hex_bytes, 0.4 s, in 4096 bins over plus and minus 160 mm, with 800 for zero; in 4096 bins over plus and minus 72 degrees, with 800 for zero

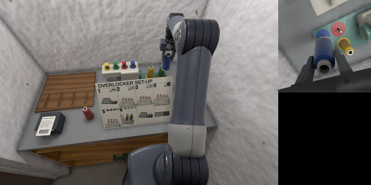R 172 548 652, 0 100 0, -100 0 2, 43. Base. Head -7 54. Camera 818, 0 81 59, 100 0 0

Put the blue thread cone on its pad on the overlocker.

7A778FB6B7FD809800B27800800800800800
